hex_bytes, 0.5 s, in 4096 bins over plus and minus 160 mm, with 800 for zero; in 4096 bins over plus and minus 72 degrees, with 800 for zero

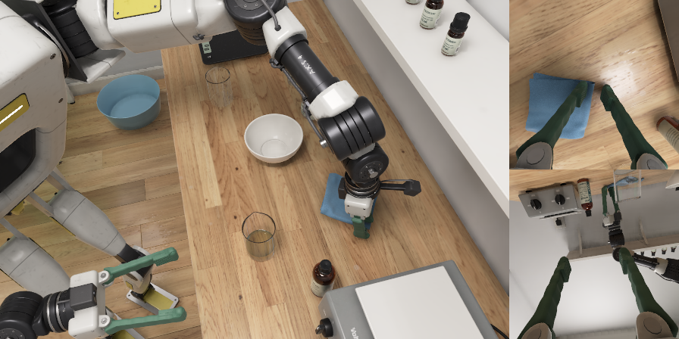R -178 637 241, 97 2 24, -24 0 97, 90. L 194 806 431, 17 99 -3, -37 4 -93, 26. Camera 828, -5 80 60, 100 6 0

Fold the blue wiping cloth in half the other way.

80080080080080080046082C7B473C800800800CAD
